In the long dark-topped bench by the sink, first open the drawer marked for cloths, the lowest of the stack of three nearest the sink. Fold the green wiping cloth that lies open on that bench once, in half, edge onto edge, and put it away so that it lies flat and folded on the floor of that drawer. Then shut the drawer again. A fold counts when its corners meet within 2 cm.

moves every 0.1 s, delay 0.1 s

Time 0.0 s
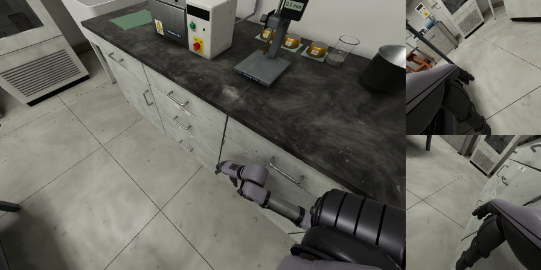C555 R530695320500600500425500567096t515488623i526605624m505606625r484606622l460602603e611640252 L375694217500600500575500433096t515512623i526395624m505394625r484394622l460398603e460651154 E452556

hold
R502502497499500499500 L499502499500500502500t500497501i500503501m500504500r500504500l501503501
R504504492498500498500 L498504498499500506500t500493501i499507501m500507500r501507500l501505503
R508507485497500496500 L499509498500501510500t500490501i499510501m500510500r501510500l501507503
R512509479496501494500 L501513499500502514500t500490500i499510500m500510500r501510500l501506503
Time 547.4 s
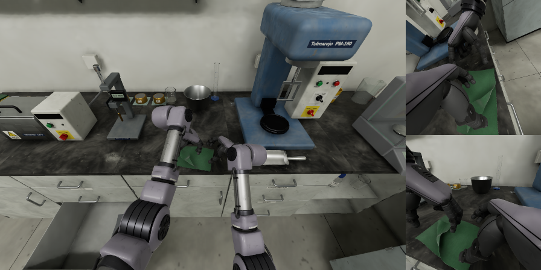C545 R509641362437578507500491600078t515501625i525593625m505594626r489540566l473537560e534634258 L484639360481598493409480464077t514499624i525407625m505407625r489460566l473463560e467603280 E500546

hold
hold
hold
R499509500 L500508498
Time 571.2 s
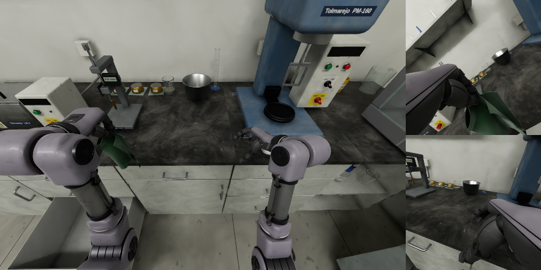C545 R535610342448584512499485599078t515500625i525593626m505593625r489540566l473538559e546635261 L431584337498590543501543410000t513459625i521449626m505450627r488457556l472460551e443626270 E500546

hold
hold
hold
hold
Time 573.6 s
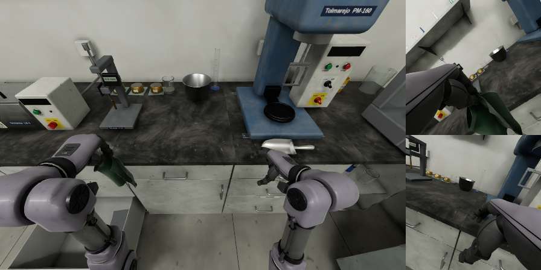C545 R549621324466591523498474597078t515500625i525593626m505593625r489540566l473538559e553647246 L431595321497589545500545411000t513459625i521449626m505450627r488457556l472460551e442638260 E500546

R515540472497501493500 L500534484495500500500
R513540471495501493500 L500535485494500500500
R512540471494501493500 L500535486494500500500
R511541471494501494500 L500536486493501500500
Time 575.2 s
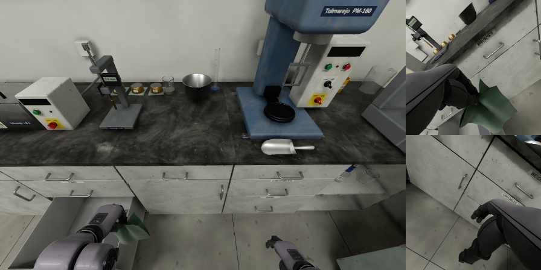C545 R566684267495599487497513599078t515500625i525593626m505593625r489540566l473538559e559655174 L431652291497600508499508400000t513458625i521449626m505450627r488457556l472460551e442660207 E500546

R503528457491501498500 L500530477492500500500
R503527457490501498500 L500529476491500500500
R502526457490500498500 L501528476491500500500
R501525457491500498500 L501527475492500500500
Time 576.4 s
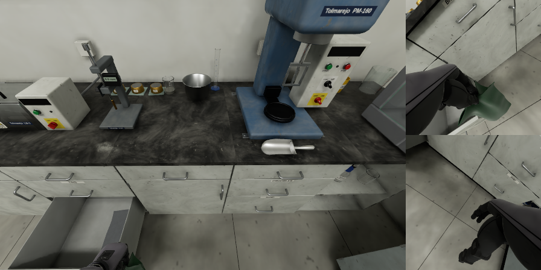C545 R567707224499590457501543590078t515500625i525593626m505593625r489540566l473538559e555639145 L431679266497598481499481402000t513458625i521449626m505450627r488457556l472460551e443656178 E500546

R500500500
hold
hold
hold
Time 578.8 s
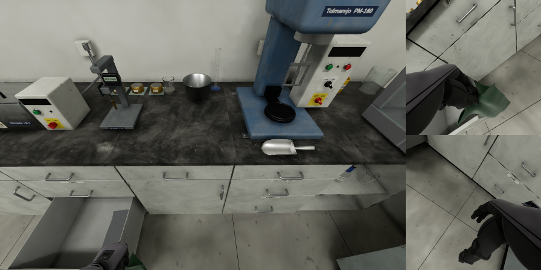C545 R568707224500590457501543590078t515500625i525593626m505593625r489540566l473538559e555639145 L431679266497598481499481402000t513458625i521449626m505450627r488457556l472460551e443656178 E500546

B512529500
B515536500
B517543500
B519548500
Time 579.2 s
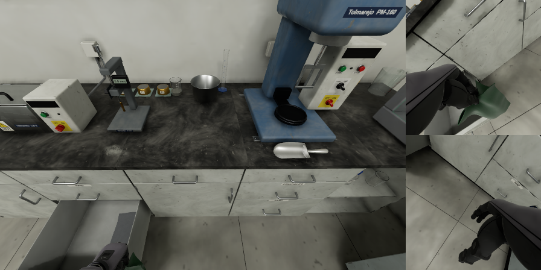C545 R568707224499590457501543590078t515500625i525593626m505593625r489540566l473538559e557639144 L431679266497598481499481402000t513458625i521449626m505450627r488457556l472460551e445656178 E500546

B521553500
B524559500
B525562500
B526564500
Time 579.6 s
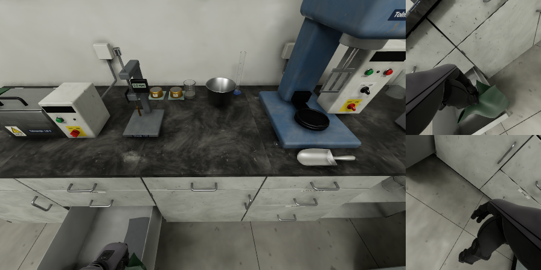C545 R568707224499590457501543590078t515500625i525593626m505593625r489540566l473538559e558639144 L431679266497598481499481402000t513458625i521449626m505450627r488457556l472460551e446656177 E500546

B527567499
B527568499
B527568500
B527568500
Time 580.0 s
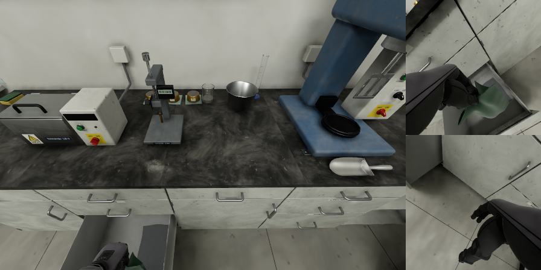C545 R568707224499590457501543590078t515500625i525593626m505593625r489540566l473538559e558639143 L431679266497598481499481402000t513458625i521449626m505450627r488457556l472460551e447656177 E500546

B526566500
B526564500
B525562500
B523557500
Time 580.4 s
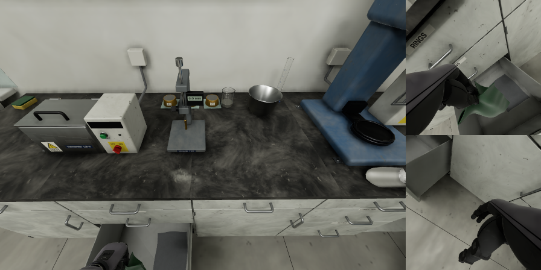C545 R567707224499590457501543590078t515500625i525593626m505593625r489540566l473538559e558639144 L431679266497598481499481402000t513458625i521449626m505450627r488457556l472460551e446656177 E500546

B521554500
B519548500
B517541500
B515535500
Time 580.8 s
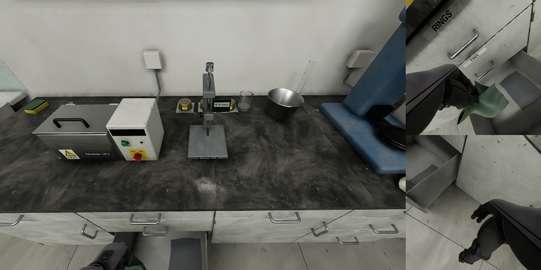C545 R567707224499590457501543590078t515500625i525593626m505593625r489540566l473538559e557639144 L431679267497598481499481402000t513458625i521449626m505450627r488457556l472460551e445656178 E500546

B511528500
B508521500
B505514500
hold
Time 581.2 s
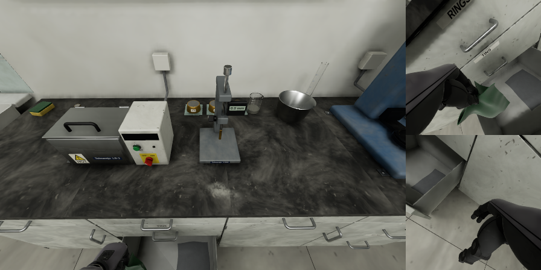C545 R567707224499590457501543590078t515500625i525593626m505593625r489540566l473538559e555639145 L431679267497598481499481402000t513458625i521449626m505450627r488457556l472460551e443657178 E500546

hold
hold
hold
hold
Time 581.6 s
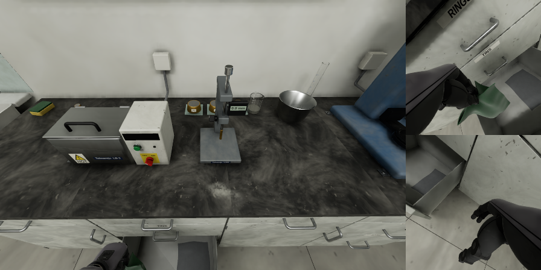C545 R568707224500590457501543590078t515500625i525593626m505593625r489540566l473538559e554639145 L431679266497598481499481402000t513458625i521449626m505450627r488457556l472460551e443656179 E500546

hold
hold
hold
hold
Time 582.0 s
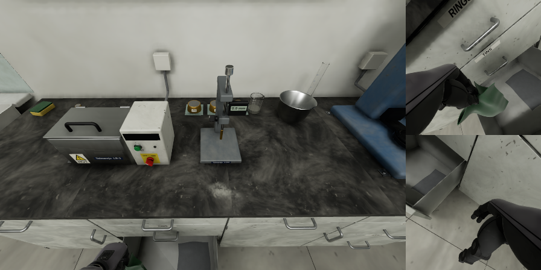C545 R567707224499590457501543590078t515500625i525593626m505593625r489540566l473538559e555639145 L431679266497598481499481402000t513458625i521449626m505450627r488457556l472460551e443656179 E500546

hold
hold
hold
R500503500 L500503500
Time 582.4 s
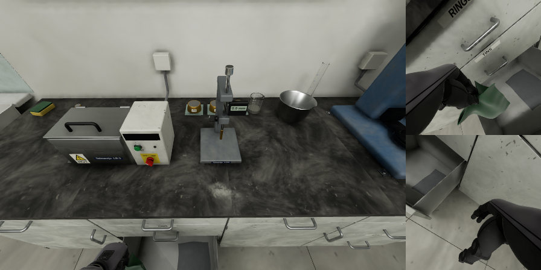C545 R567707224499590457501543590078t515500625i525593626m505593625r489540566l473538559e555639145 L431679266497598481499481402000t513458625i521449626m505450627r488457556l472460551e443656179 E500546

R500508500e500508500 L500508500e500508500
R500515500e500516500 L500515500e500517501
R500521500e500522500 L500521500e500522500
R500525500e500522500 L500525500e500521498
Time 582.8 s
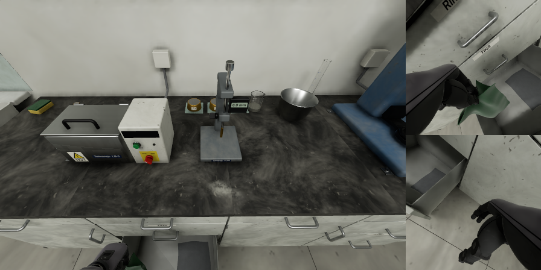C545 R567708224499590457501543590078t515500625i525593626m505593625r489540566l473538559e555638145 L431679266497598481499481402000t513458625i521449626m505450627r488457556l472460551e443655178 E500546

R500526500e500522501 L500526500e500521498
R500523499e500521500 L500523500e500521499
R500521500e500521500 L500521500e500521500
R500520500e500521500 L500521500e500521500
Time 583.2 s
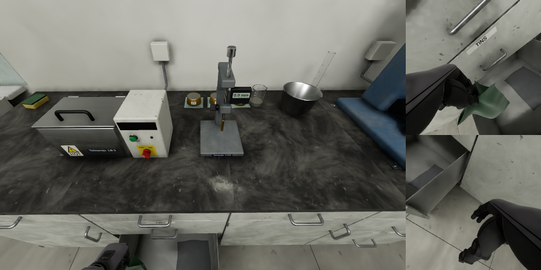C545 R567709224499590457501543590078t515500625i525593626m505593625r489540566l473538559e555638145 L431680267497598481499481402000t513458625i521449626m505450627r488457556l472460551e443655178 E500546

R500521500e500522500 L500521500e500522500
R500521500e500521500 L500521500e500521500
R500521500e500521500 L500521500e500521500
R500520500e500521500 L500520500e500521500
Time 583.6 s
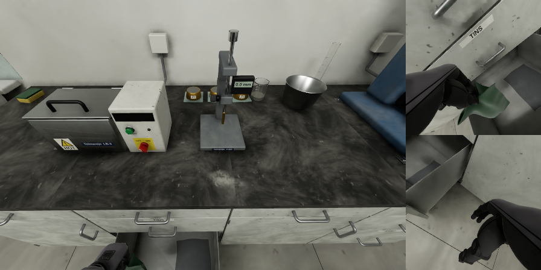C545 R567709224499590457501543590078t515500625i525593626m505593625r489540566l473538559e555638145 L431681267497598481499481402000t513458625i521449626m505450627r488457556l472460551e443655178 E500546

R500521500e500522500 L500521500e500522500
R500522500e500522500 L500522500e500522500
R500521500e500522500 L500521500e500522500
R500519500e500521500 L500519500e500521501
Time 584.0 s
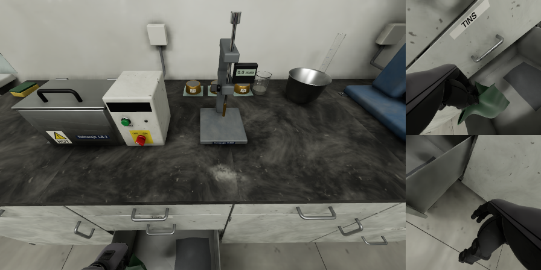C545 R567709224499590457501543590078t515500625i525593626m505593625r489540566l473538559e555639145 L431681267497598481499481402000t513458625i521449626m505450627r488457556l472460551e443656178 E500546

R500516500e500520499 L500516500e500521502
R500512500e500517499 L500511500e500518503
L500504500
hold
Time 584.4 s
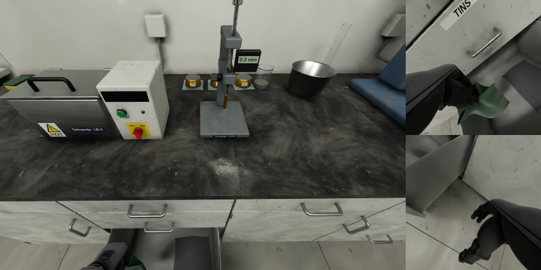C545 R567707224499590457501543590078t515500625i525593626m505593625r489540566l473538559e555638145 L431679266497598481499481402000t513458625i521449626m505450627r488457556l472460551e443656178 E500546

hold
hold
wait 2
E504503
E524515
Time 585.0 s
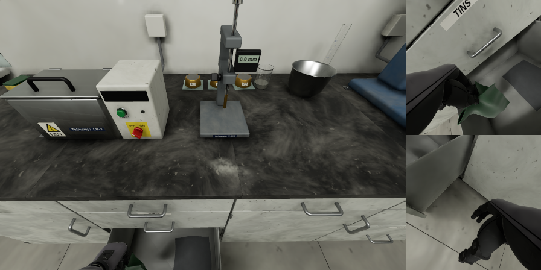C545 R567707224499590457501543590078t515500625i525593626m505593625r489540566l473538559e555639145 L431679266497598481499481402000t513458625i521449626m505450627r488457556l472460551e443656179 E500546

E555533
E584551
E599559
E590554
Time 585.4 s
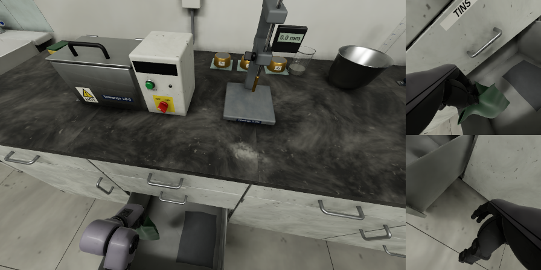C553 R564705211490590459521543588078t515500625i525593626m505593625r489540566l473538559e534636137 L441676283493598482477481405000t513458625i521449626m505450627r488457556l472460551e432654195 E513554

E562537
hold
hold
hold
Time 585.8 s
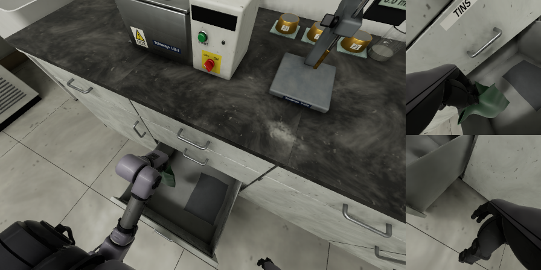C562 R556702198479590463543543579078t515500625i525593626m505593625r489540566l473538559e507634134 L456674299488598485453481414000t513458625i521449626m505450627r488457556l472460551e425652216 E528563

hold
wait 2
L495513491504500498500
L490525482508500495500
L485534473510500493500
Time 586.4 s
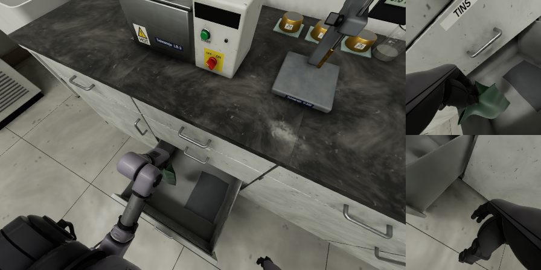C563 R556702197479590463544543579078t515500625i525593626m505593625r489540566l473538559e506634133 L456675299489599487452483414000t513458625i521449626m505450627r488457556l472460551e423651213 E529563

L483536470511499492500
L484537472511499492500
L487536476510500493500
L490537481508500495500
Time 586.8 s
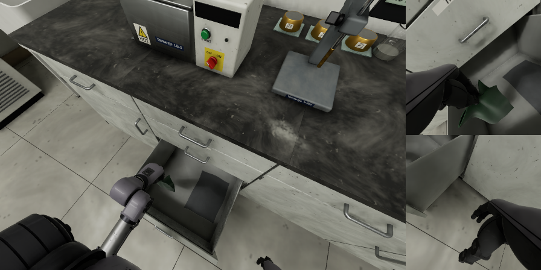C563 R556702197479590463544543579078t515500625i525593626m505593625r489540566l473538559e507634134 L450690289499600501452501412000t513458625i521449626m505450627r488457556l472460551e409637193 E529563

L493536485505500496500
L495536489503500498500
L496534493502500499500
L497531495
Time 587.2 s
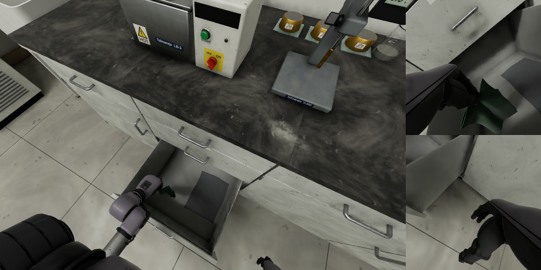C563 R556702197479590463544543579078t515500625i525593626m505593625r489540566l473538559e507634134 L447705282505599509452510413000t513458625i521449626m505450627r488457556l472460551e406632186 E529563

L498526496
L499516497501500500500
hold
hold
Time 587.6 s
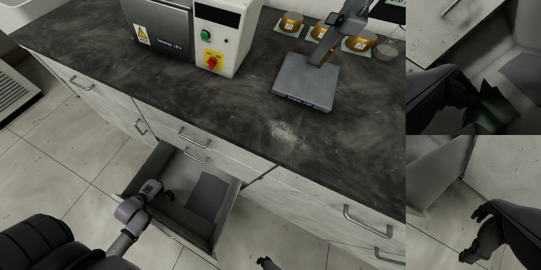C563 R556702197479590463544543579078t515500625i525593626m505593625r489540566l473538559e507634134 L446716281506599510452512413000t513458625i521449626m505450627r488457556l472460551e408633187 E529563

L499500500
hold
hold
hold
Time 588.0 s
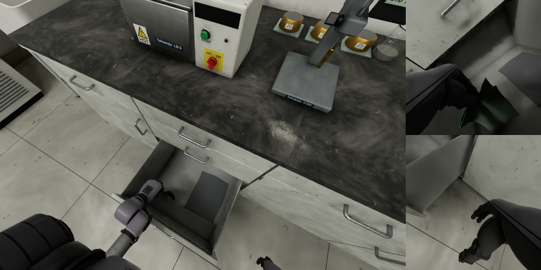C563 R556702197479590463544543579078t515500625i525593626m505593625r489540566l473538559e507634134 L446716281506599511452512413000t513458625i521449626m505450627r488457556l472460551e408633187 E529563

hold
hold
hold
hold
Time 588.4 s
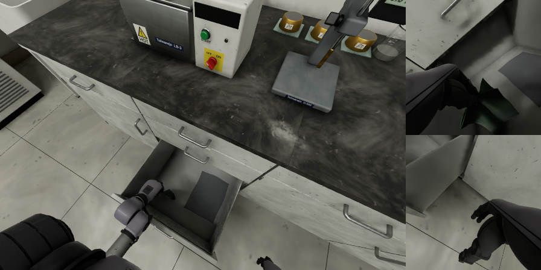C563 R556702197479590463544543579078t515500625i525593626m505593625r489540566l473538559e507634134 L446716280506599511452512413000t513458625i521449626m505450627r488457556l472460551e408633187 E529563

hold
hold
hold
hold
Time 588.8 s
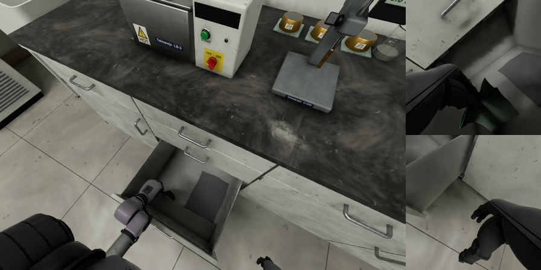C563 R556702197479590463544543579078t515500625i525593626m505593625r489540566l473538559e507634134 L446716281506599511452512413000t513458625i521449626m505450627r488457556l472460551e408633187 E529563

hold
hold
L504507508499500500500
L508514515497500501500
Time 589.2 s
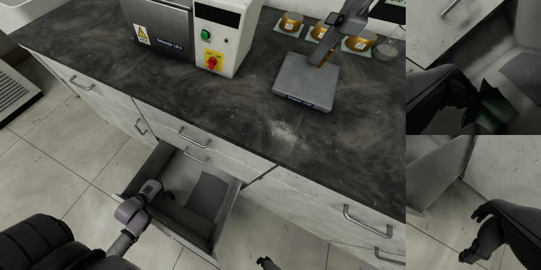C563 R556702197479590463544543579078t515500625i525593626m505593625r489540566l473538559e507634134 L446716281506599511452512413000t513458625i521449626m505450627r488457556l472460551e408633187 E529563

L511517520497500502500
L511518521497500502500
L510518520497500502500
L509518519496500502500
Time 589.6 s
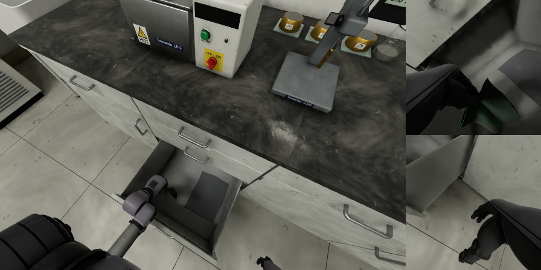C563 R556702197479590463544543579078t515500625i525593626m505593625r489540566l473538559e507634134 L449722287504600507452508412000t513458625i521449626m505450627r488457556l472460551e412640195 E529563

L509518518496500502500
L510518519497500502500
L510518519497500502500
L510519519497500502500
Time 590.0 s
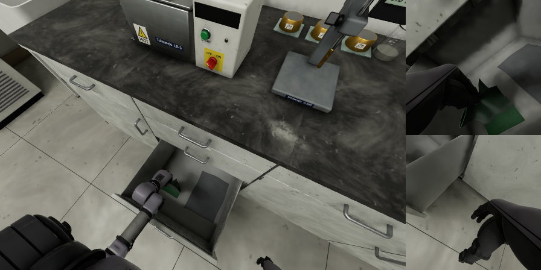C563 R556702197479590463544543579078t515500625i525593626m505593625r489540566l473538559e507634134 L453730295501600501452501412000t513458625i521449626m505450627r488457556l472460551e417646205 E529563

L510519518497500502500
L510519517496500502500
L510519518496500502500
L509519518497500502500
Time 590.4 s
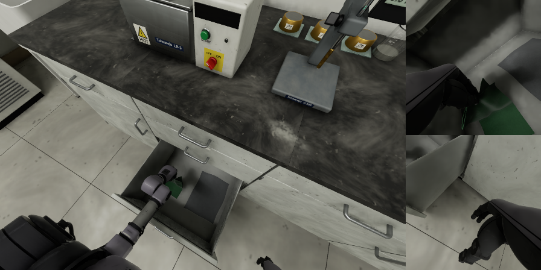C563 R556702197479590463544543579078t515500625i525593626m505593625r489540566l473538559e507634134 L457737302498600497452497412000t513458625i521449626m505450627r488457556l472460551e424651216 E529563

L509518517497500502500
L508515514497500501500
L505509509
hold
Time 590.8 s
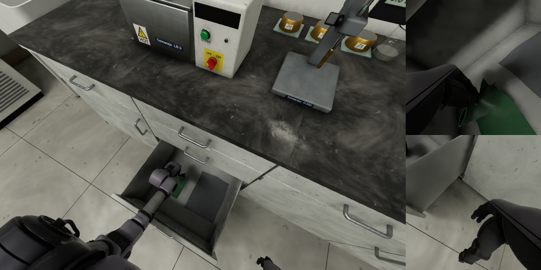C563 R556702197479590463544543579078t515500625i525593626m505593625r489540566l473538559e507634134 L461746309496600491452490413000t513458625i521449626m505450627r488457556l472460551e430654227 E529563

hold
hold
hold
hold
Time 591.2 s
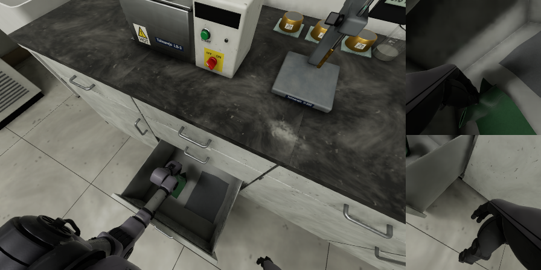C563 R556702197479590463544543579078t515500625i525593626m505593625r489540566l473538559e507634134 L461747310496600491452490413000t513458625i521449626m505450627r488457556l472460551e430654228 E529563

hold
hold
hold
hold
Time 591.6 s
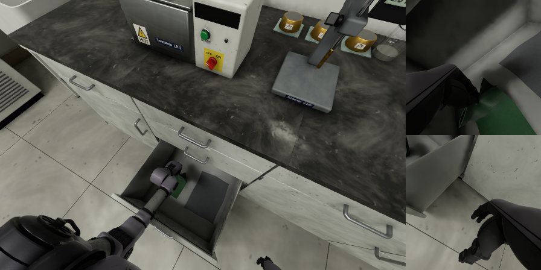C563 R556702197479590463544543579078t515500625i525593626m505593625r489540566l473538559e507634134 L461747310496600491452490413000t513458625i521449626m505450627r488457556l472460551e430654228 E529563

hold
hold
hold
L502504503499500501500
L504508507497500502500
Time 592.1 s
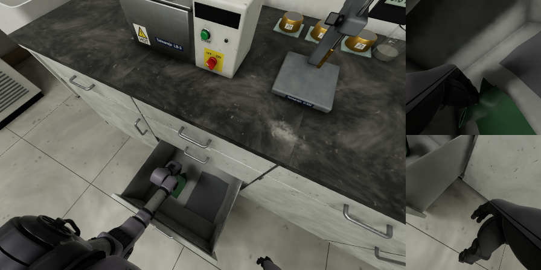C563 R556702197479590463544543579078t515500625i525593626m505593625r489540566l473538559e507634134 L461747310496600491452490413000t513458625i521449626m505450627r488457556l472460551e430654228 E529563

L505510510497500502500
L505509510497500502500
L505509509497500502500
L505509508497500502500
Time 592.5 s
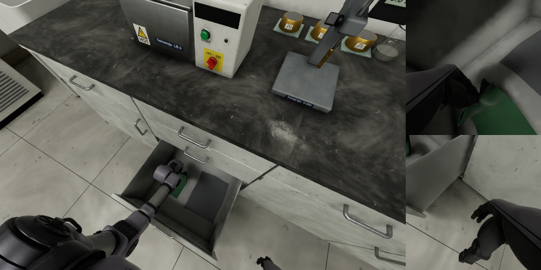C563 R556702197479590463544543579078t515500625i525593626m505593625r489540566l473538559e507634134 L463750313493599487453486413000t513458625i521449626m505450627r488457556l472460551e434655234 E529563

L505510508497500502500
L504509508497500502500
L503505505
hold
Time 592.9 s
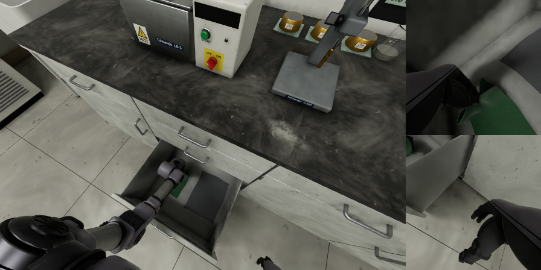C563 R556702197479590463544543579078t515500625i525593626m505593625r489540566l473538559e507634134 L465755316490598483453480414000t513457625i521448626m505450627r488457556l472460551e439655242 E529563

hold
hold
hold
hold
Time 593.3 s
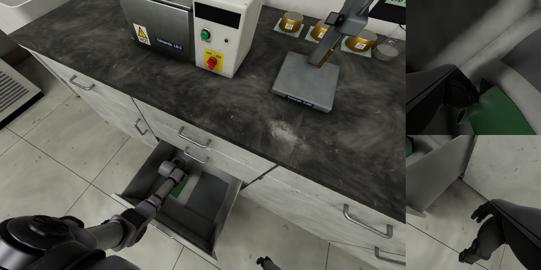C563 R556702197479590463544543579078t515500625i525593626m505593625r489540566l473538559e507634134 L465755317490598482453480414000t513457625i521448626m505450627r488457556l472460551e439654243 E529563

hold
L500499501
hold
hold
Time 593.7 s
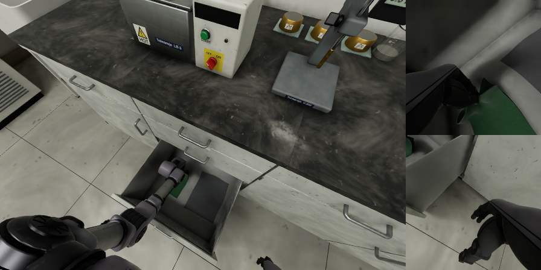C563 R556702197479590463544543579078t515500625i525593626m505593625r489540566l473538559e507634134 L465755317490598483453480414000t513457625i521448626m505450627r488457556l472460551e439655243 E529563

hold
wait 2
L502504503
L503507506499500500500
L504508507
